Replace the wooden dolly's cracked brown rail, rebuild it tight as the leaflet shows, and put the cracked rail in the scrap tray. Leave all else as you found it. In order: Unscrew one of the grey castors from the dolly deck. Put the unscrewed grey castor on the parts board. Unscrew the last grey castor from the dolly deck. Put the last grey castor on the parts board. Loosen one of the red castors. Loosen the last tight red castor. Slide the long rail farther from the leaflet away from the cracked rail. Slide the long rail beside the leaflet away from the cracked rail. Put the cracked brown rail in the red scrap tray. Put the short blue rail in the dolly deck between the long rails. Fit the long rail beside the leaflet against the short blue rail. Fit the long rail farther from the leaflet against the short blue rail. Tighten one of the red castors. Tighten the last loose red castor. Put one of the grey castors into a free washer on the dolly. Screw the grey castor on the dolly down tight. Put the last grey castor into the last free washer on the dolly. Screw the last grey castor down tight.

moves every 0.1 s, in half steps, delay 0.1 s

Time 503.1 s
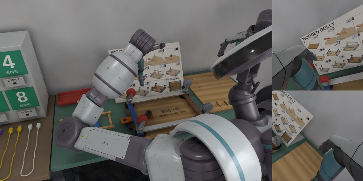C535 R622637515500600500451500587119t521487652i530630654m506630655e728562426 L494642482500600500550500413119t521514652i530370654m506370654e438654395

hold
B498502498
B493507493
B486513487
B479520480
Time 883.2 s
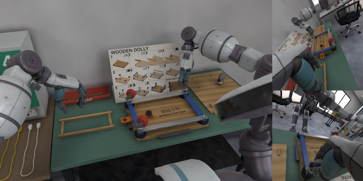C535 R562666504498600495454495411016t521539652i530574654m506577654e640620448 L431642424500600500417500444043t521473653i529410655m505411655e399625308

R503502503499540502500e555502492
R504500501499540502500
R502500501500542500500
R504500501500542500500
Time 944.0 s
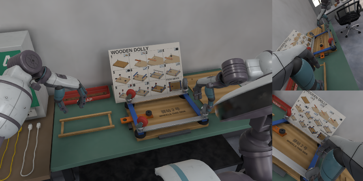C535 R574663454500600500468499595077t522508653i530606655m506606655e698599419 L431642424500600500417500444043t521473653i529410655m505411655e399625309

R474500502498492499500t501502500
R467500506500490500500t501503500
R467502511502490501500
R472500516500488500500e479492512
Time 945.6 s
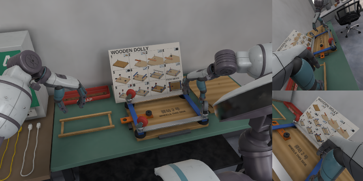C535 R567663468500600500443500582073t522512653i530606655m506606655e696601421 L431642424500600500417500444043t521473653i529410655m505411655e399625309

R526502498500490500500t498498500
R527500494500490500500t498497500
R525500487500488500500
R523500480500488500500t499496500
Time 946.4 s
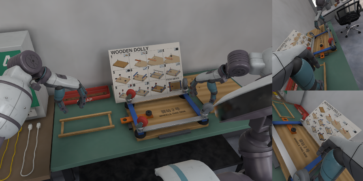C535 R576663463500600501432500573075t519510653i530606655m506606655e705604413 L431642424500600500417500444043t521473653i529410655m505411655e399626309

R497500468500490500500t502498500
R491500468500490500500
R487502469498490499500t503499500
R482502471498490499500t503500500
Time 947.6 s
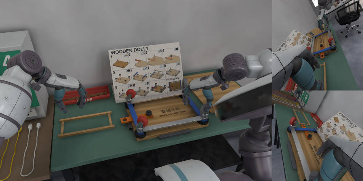C535 R564663450500600500417500556078t522508653i530606655m506606655e700603418 L431642424500600500417500444043t521473653i529410655m505411655e399625309

R474498517500490500500
R479498521500488500500t499503500
R486500525500488500500t499503500
R492500525499490502500t498503500
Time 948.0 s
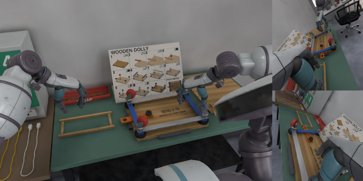C535 R559663453500600500413500549076t524510653i530606655m506606655e695602422 L431642424500600500417500444043t521473653i529410655m505411655e399626309

R498500527499490502500
R504500526500490500500t497501500
R509502526500490500500
R514502521500490500500t497499500e510504495
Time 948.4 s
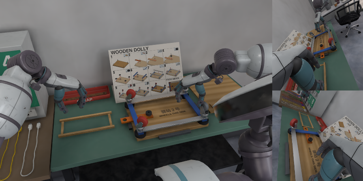C535 R559663459500600500409500542073t523512653i530606655m506606655e694603423 L431642424500600500417500444043t521473653i529410655m505411655e399626309

R519500519500488500500t497498500
R523500513500488500500
R524504510500490500500t497497500
R528502505500490500500t498497499
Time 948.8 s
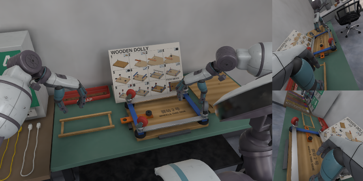C535 R563663462500600500406500535073t521512653i530606655m506606655e697605421 L431642424500600500417500444043t521473653i529410655m505411655e399625309

R528500498500490500500t499497499
R528500490500490500500
R528502486500490500500t500496500
R525502481500488500500t501496500
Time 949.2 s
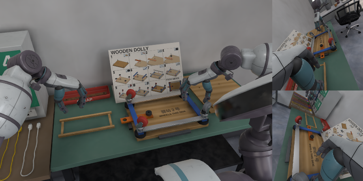C535 R568663461500600500404500529075t519511653i530606655m506606655e701607418 L431642424500600500417500444043t521473653i529410655m505411655e400625309

R522500477500488500500e518500483
R517500474498490499500
R512498468498490499500t502499501
R507500464498490499500
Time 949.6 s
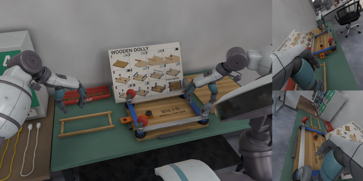C535 R572663457500600500402500522077t519508653i530606655m506606655e704608415 L431642424500600500417500444043t521473653i529410655m505411655e399625309

R502500465500490500500t503500501
R496500465500490500500
R490500465500490500500t503501500
R484500470498490499500
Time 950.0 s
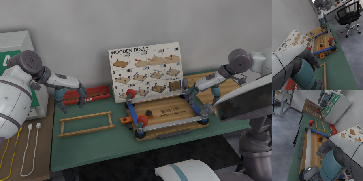C535 R573663450500600500401500514078t520508653i530606655m506606655e706609414 L431642424500600500417500444043t521473653i529410655m505411655e399625309

R479502473498490499500t503502500
R476502478500490500500e483490514
R474500482500490500500t502503500 Le500498500
R472498489500490500500t501503500
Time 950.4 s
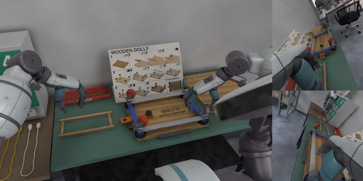C535 R569664444500600500400500507078t522508653i530606655m506606655e704608416 L431642424500600500417500444043t521473653i529410655m505411655e399626309

R468496494499490502500t500503500
R471502499498490499500t499503500
R471500506500490500500
R474500511500490500500t498503500
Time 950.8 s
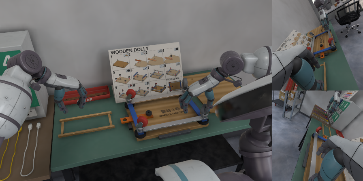C535 R562663443500600500400500499077t523509653i530606655m506606655e697606421 L431642424500600500417500444043t521473653i529410655m505411655e399625309

R477500514499488502500
R481500519500488500500
R487500523500490500500t497503500
R492500525500490500500
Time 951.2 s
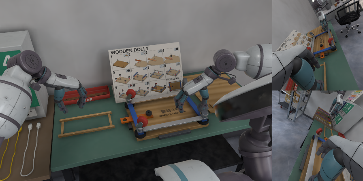C535 R558663446500600500400500492075t523511653i530606655m506606655e693607424 L431642424500600500417500444043t521473653i529410655m505411655e399625309

R498500527500490500500t497500500
R504500526500488500500
R507502525500490500500t496497499
R507502517500494500500
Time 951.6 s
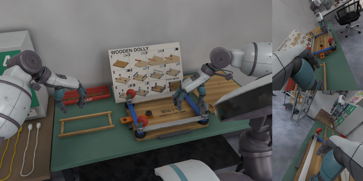C535 R557663450500600499401500485072t523513654i530606655m506606655e690608427 L431642424500600500417500444043t521473653i529410655m505411655e399625309

R504502508t497495499
hold
Rt497494500
R502498501t499501500i500499500m500498500
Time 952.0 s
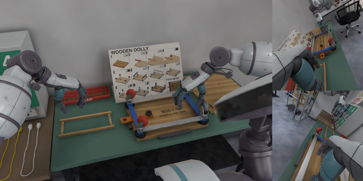C535 R558663453500600499402500482073t521513653i530606655m506606655e690609427 L431642424500600500417500444043t521473653i529410655m505411655e399625309

R499486496t500505500i500495500m500495500
R497470491i500492500
R497460491t501505500i500495500m500495500e499480497
R502460494500498500500t500504501i500495500m500495500
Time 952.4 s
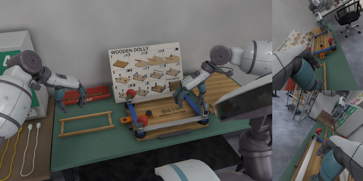C535 R558659452500600500402500482064t521517653i530600655m506601655e690607427 L431642424500600500417500444043t521473653i529410655m505411655e400625309

R515468498500494500500t500502501i500498500m500499500
R529478501500492500500t501510499i500493499m500497499
R539486502500490500500t500501500i500498500m500498500
R541494502500488500500t500505499i500496499m500496499
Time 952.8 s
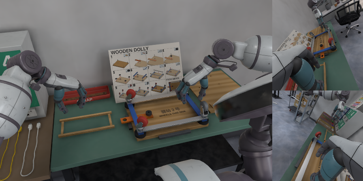C535 R560654451500600500402500479057t521521654i530597655m506599655e692606425 L431642424500600500417500444043t521473653i529410655m505411655e399625308

R541498502500488500500t500496500i500502500m500499500e524506482
R539500502498488499500t500497500
R540502500498488499500
R539506502500488500500
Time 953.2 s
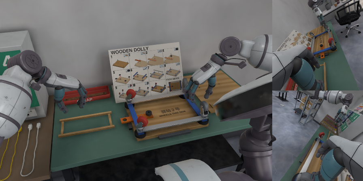C535 R570653451500600500405500470054t521521653i530596654m506596654e698609421 L431642424500600500417501444043t521473653i529410655m505411655e400625308

R533514502501490498500
R527520502501492498500
R515516500
R504506499
